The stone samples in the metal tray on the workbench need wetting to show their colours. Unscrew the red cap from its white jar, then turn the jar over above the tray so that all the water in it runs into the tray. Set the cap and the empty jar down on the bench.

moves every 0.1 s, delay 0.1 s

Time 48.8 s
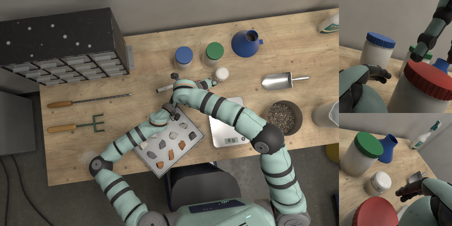C584 R538725299500600500591500542081t513490603i518590604m503590605e574657248 L533744298590539518520500402080t513516600i517403599m504400598e442723221

R501511499 L517502501t500506498i500497499m500499501
R501506499 L510500500t500500501i500500501
Lt500505498i500498499
hold
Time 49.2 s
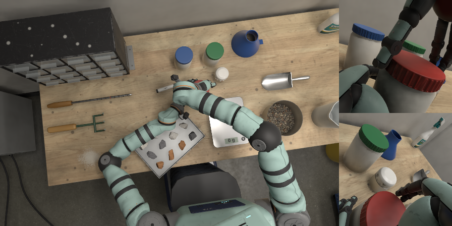C584 R537729300501600500591500542081t513490603i518590604m503590605e574659249 L538745299590539519520500402080t513518599i518401598m504400599e445726222

Rt500502501i500493501m500497500 Lt500501500i500503502m500503502
Rt500508501i500488501m500491500 Lt500496502m500506503
Rt500512501i500485501m500488500 Lm500506503
Rt500511500i500492500m500488500 Lt500496502i500505503m500505503
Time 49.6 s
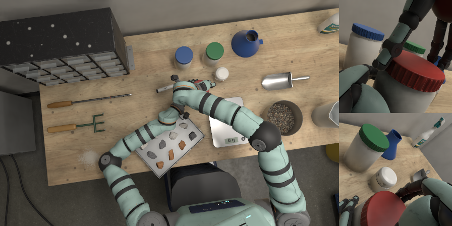C584 R537729299500600500591500542076t513493603i518581605m503582605e574659249 L538745299590539519520500402080t513518599i518404600m504405602e446726222

Rt500500501i499498500m500497500 Li500505503m500505503
Rt500512503i499490501 Li500501500m500505503
Rt500525503i499481501m501494500 Lt500497501i500499499m500505501
Rt501536501i500475500m501490500 Lt500495503m500505501
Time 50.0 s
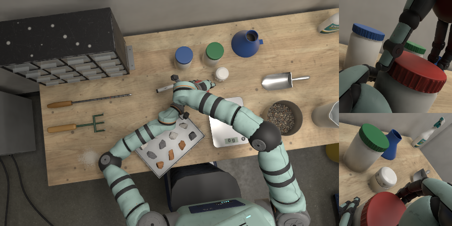C584 R537729299500600500591500542071t512495605i518579605m503580605e574659249 L538745299590539519520500402080t513515601i518406601m504410605e445726222

Ri499475499 Lm500505500
Rt502535500i499473498m500488499 Lt500496502m500501500
Lt500496502
Lt500496501
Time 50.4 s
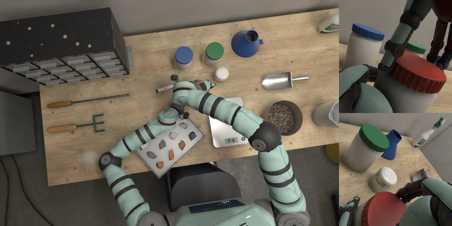C584 R537729299500600500591500542070t512497605i518579605m503579605e574659249 L538745299590539519520500402080t513510603i518405601m504412605e446726222

Lt500497501
Lt500495500
Lt500494500
Lt500495500
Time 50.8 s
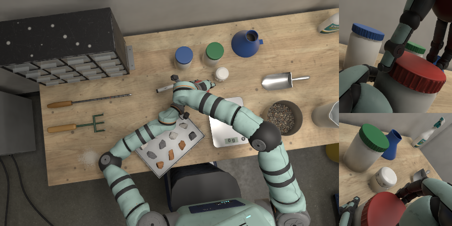C584 R537729299500600500591500542069t512497605i518579605m503579605e574659249 L538745299590539519520500402080t513505605i518405601m504412605e446726222

Lt500495500
Lt500494500
hold
Rt503534500 Lt500495500i500503501m500503500
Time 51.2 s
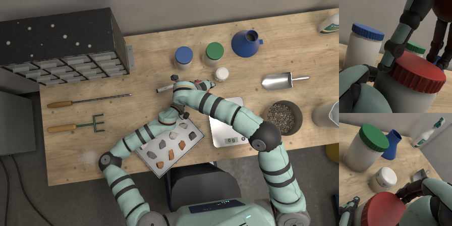C584 R537729299500600500591500542069t512497605i518579605m503579605e574659249 L538745299590539519520500402077t513498604i518405601m504412605e445726222

Lt500482500i500511504m500508501
Lt501469497i500519505m500513501
Lt502465495i500519504m500515501
Lt502463493i500518504m500519500
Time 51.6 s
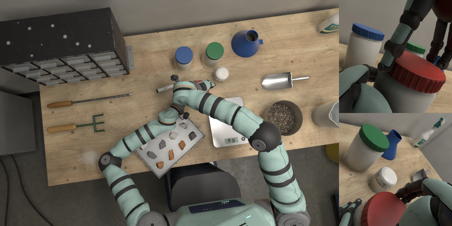C584 R537729299500600500591500542069t512497605i518579605m503579605e574659249 L538745299590539519520500402071t513497605i518412603m504413605e445726222

Lt502460491i499521505m500520499
hold
hold
R501500499500496500500
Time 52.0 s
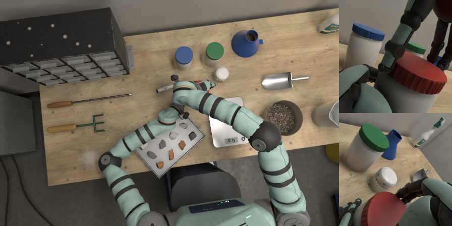C584 R537729299500600500591500542069t512497605i518579605m503579605e574659249 L538745299590539519520500402072t513498605i517411604m504415605e445726222

R501501499500491500500
R502501499500486500500
R501501499500482501500
R501501500500476501500t497533500i500473498m502489500
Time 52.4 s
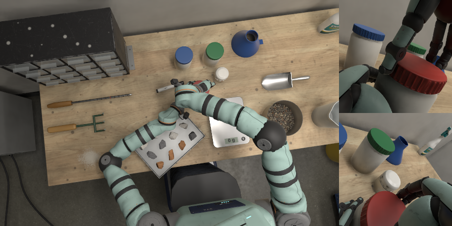C584 R538729299500600500583500555069t518497605i516579605m501578605e576658250 L538745299590539519521500402072t514498604i516411604m504415605e446726222

R500501500500470500500t492533500m503490500
R500501500500463500500t489533500i502472498
R500501500500458500500t485533500
R499501500500460501500t483533499 Lt498460491i502521505m500517500
